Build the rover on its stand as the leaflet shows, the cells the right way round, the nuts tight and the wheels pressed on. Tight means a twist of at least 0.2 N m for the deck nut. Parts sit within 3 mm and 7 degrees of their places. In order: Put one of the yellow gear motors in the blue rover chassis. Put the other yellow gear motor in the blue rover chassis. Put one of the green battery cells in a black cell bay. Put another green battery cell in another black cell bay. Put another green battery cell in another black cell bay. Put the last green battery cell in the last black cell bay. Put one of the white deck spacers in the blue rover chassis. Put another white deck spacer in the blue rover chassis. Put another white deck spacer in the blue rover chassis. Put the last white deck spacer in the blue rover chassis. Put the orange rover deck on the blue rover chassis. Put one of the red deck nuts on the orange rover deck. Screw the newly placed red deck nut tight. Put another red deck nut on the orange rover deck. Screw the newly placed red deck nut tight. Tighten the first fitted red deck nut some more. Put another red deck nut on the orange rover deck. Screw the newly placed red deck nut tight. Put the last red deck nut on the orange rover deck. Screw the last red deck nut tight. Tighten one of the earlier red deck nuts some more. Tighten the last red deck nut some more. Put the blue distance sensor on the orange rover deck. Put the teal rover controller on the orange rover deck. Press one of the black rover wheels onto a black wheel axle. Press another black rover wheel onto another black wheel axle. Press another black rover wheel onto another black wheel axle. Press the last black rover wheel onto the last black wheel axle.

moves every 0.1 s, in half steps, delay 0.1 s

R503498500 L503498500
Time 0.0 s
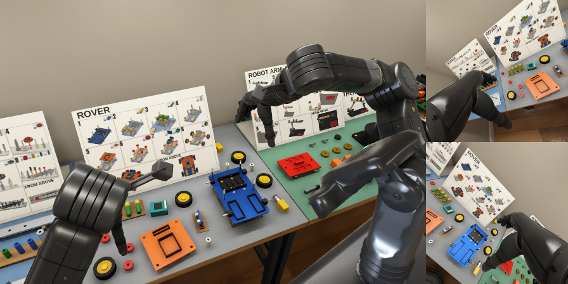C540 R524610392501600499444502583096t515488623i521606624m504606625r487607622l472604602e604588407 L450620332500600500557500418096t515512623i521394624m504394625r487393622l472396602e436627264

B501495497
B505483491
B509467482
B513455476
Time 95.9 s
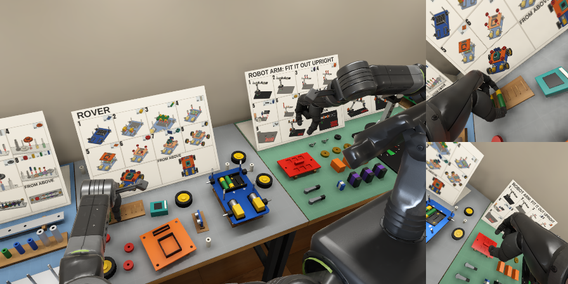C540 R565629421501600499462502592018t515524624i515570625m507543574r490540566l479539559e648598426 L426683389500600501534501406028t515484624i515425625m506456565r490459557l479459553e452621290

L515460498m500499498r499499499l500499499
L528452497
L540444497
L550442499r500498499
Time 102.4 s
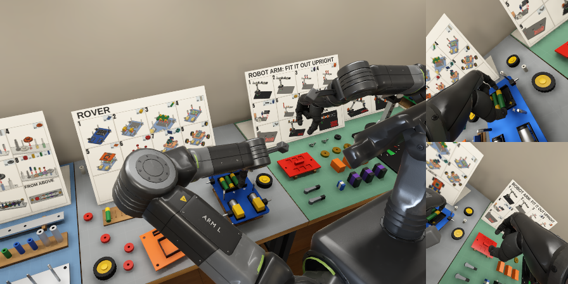C540 R566629422501600499462502592018t515524624i515570625m507543574r490540566l479539559e648598426 L516670411498600503539503408034t515487624i515421625m506455562r490457556l478458551e469598337

Lm500502508r500502507l501502506
Lm500500507r500500504
Lm500499505r500500504l500500503
Lr500500502l500500502
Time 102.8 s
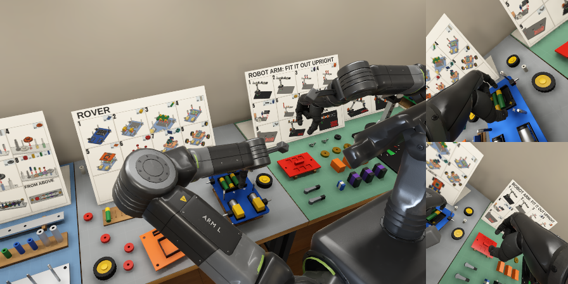C540 R566629422501600499462502592018t515524624i515570625m507543574r490540566l479539559e648598426 L516670411498600503539503408039t515491624i515416625m506457572r490459562l479461557e469598337

Lr500500502l500500502
Lm500500501r500500502
hold
Lr500501501
L499496497
L499492497498502499500
L499488497e500490493
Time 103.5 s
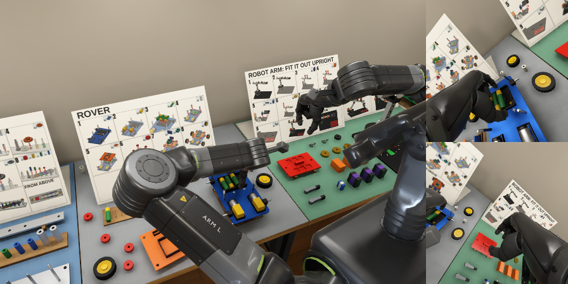C540 R566629422501600499462502592018t515524624i515570625m507543574r490540566l479539559e648598426 L516670411498600503539503408040t515491624i515416625m506456574r490460566l479460559e469598337

L499484497498502496500
L499484497
L501486498498500499500
hold
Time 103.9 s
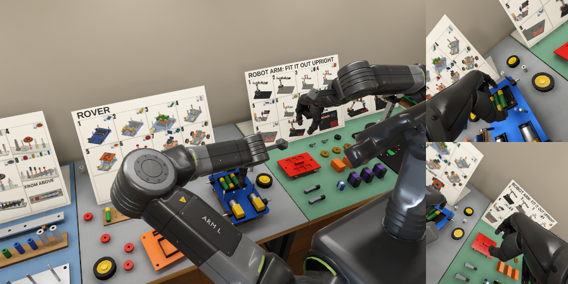C540 R566629422501600499462501592018t515524624i515570625m507543574r490540566l479539559e648598426 L516667410500600501538501408040t515491624i515416625m506456574r490460566l479460559e469596335

hold
hold
Lt500497500i500503500
Lt500492500i500508500
Lt500488500i500512500
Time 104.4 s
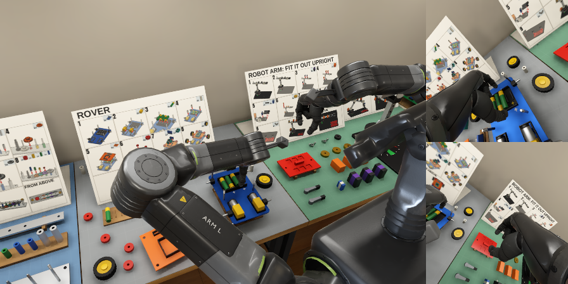C540 R566629422501600499462502592018t515524624i515570625m507543574r490540566l479539559e648598426 L516666411500600501538501408039t515491624i515416625m506456574r490460566l479460559e469596335

Lt500489500i500512500
Lt500490500i500512500
Lt500491500i500511500
Lt500491500i500506500
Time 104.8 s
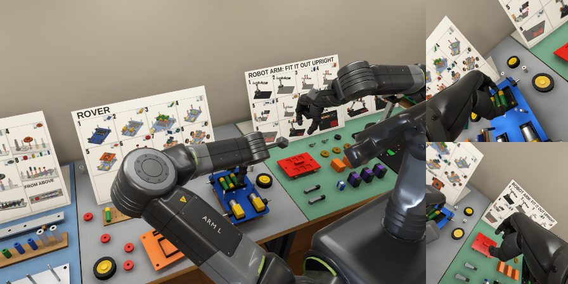C540 R566629422501600499462502592018t515524624i515570625m507543574r490540566l479539559e648598426 L516667411500600501538501408020t515478624i515430626m506456574r490460566l479460559e469596336

Lt500500499
Lt500495498i501508498m500500499r500500499
Lt500497500i500502500m500501500r500500501
Lt500495500i500505499m500500499r500500499
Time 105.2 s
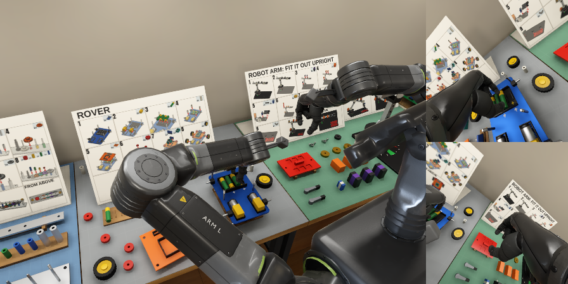C540 R566629422501600499462501592018t515524624i515570625m507543574r490540566l479539559e648598426 L516667411500600501538501408010t515472624i515438625m506456574r490460566l479460559e469596336

Lt501492499i501507498m500500497r500500498l500500498
Lt500500501i500498500m500500501r500500501l500501501
Lr500500501
Lm500500502l500500501
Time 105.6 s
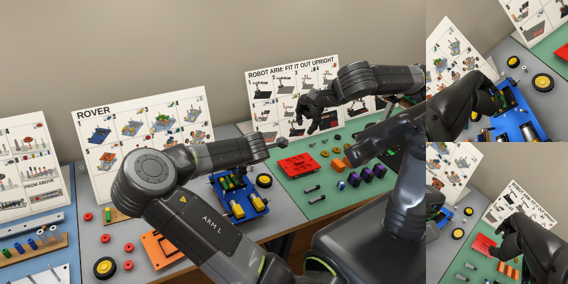C540 R566629422501600499462502592018t515524624i515570625m507543574r490540566l479539559e648598426 L516667411500600501538501408000t516465623i516444624m506456572r490460565l479461558e469596336

Lt500501500
hold
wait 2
L499500497
L499502497
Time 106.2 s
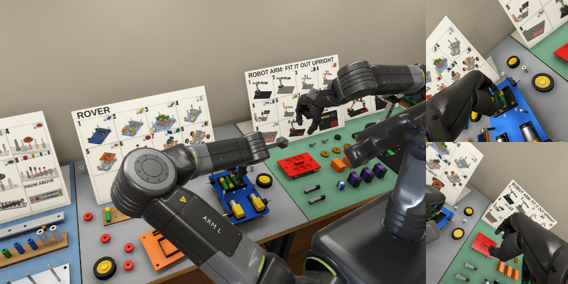C540 R566629422501600499462502592018t515524624i515570625m507543574r490540566l479539559e648598426 L516667411500600501538501408006t515468624i516439625m506456574r490460566l478461559e469596336

L501506498
L501506498
L501506498
L499506497
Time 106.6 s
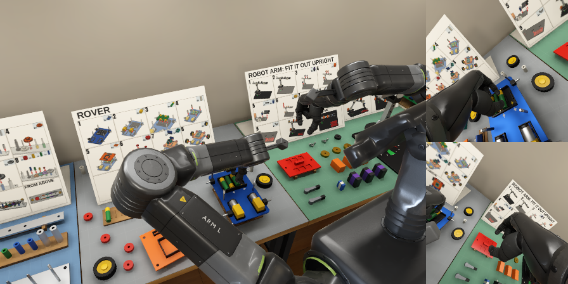C540 R566629422501600499462501592018t515524624i515570625m507543574r490540566l479539559e648598426 L516668411500600501538501408006t515468624i516439625m506456574r490460566l478461559e469596336

L499508497
L499508497
L499510497
L499512497i499499501
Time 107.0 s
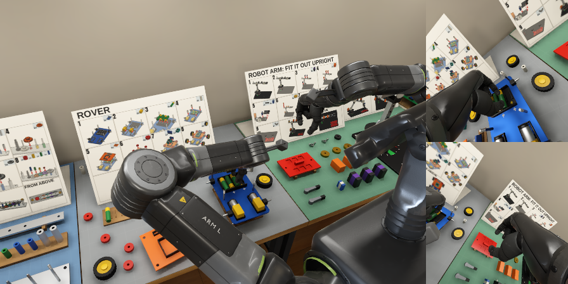C540 R566629421501600499462501592018t515524624i515570625m507543574r490540566l479539559e648598426 L516668411500600501538501408006t515469624i516439625m506456574r490460566l478461559e469597336

hold
Li499498501
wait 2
L499500497t500505500i499492500
L499490497t500512500i499484500
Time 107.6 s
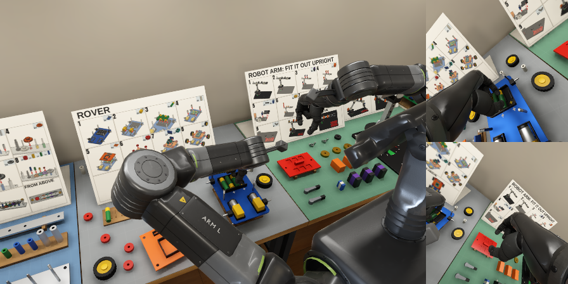C540 R566629422501600499462502592018t515524624i515570625m507543574r490540566l479539559e648598426 L516669411500600501538501408006t515469624i515439625m506456574r490460566l478461559e468597336

L497474498t500520499i499476499
L494458498t500520500i500478499
L485448498i500488500e500476474
L471446493t500506500i500497500
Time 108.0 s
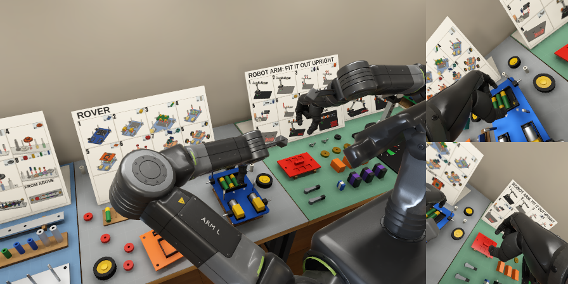C540 R566629422501600499462502592018t515524624i515570625m507543574r490540566l479539559e648598426 L515664411500600501538501408038t515489624i515414625m506456574r490460566l478461559e468596335

L453452489
L438462482i500502500
L425478476
L420492470e468522432
